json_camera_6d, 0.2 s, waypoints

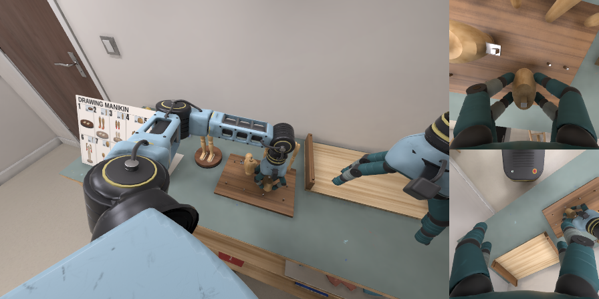R 277 87 299, 0 70 72, -62 -56 55, 112, tips 19 -66 131, 19 66 131, -19 66 131, -19 -66 131. L 161 123 628, 0 69 72, 99 10 -10, 27, tips 19 21 130, 19 -22 131, -19 -22 130, -19 22 131. Base. Head 52 46. Camera 600, 0 -70 -72
{"right": {"position": [0.277, 0.087, 0.299], "rotation": [-0.783, 0.446, -0.433, -0.622, -0.559, 0.548], "gripper": 0.112, "thumb": [0.019, -0.066, 0.131], "index": [0.019, 0.066, 0.131], "middle": [-0.019, 0.066, 0.131], "ring": [-0.019, -0.066, 0.131]}, "left": {"position": [0.161, 0.123, 0.628], "rotation": [0.137, -0.714, 0.687, 0.991, 0.096, -0.098], "gripper": 0.027, "thumb": [0.019, 0.021, 0.130], "index": [0.019, -0.022, 0.131], "middle": [-0.019, -0.022, 0.130], "ring": [-0.019, 0.022, 0.131]}, "base": [0.000, 0.000, 0.000], "head": [0.900, 0.798]}

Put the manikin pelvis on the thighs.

{"right": {"position": [0.277, 0.087, 0.298], "rotation": [-0.783, 0.447, -0.433, -0.622, -0.559, 0.548], "gripper": 0.112, "thumb": [0.019, -0.066, 0.131], "index": [0.019, 0.066, 0.131], "middle": [-0.019, 0.066, 0.131], "ring": [-0.019, -0.066, 0.131]}, "left": {"position": [0.160, 0.107, 0.596], "rotation": [0.137, -0.713, 0.688, 0.991, 0.098, -0.096], "gripper": 0.012, "thumb": [0.019, 0.012, 0.127], "index": [0.019, -0.004, 0.124], "middle": [-0.019, -0.005, 0.125], "ring": [-0.019, 0.004, 0.124]}, "base": [0.000, 0.000, 0.000], "head": [0.899, 0.798]}
